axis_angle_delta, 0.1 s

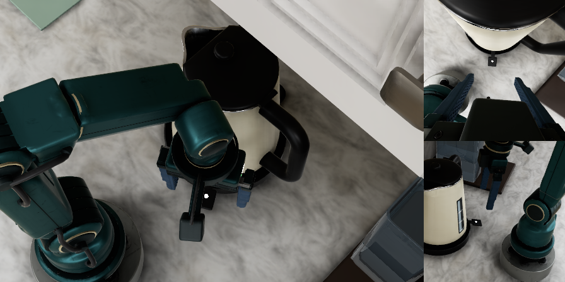R 154 -74 129, 8 4 -100, 50 -87 0, 80. Camera -63 -277 970, 29 27 -92, 71 -71 2

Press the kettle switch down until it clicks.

position: -0.3 -0.3 1.7; rotation: 0.07 1.00 -0.02 0.2
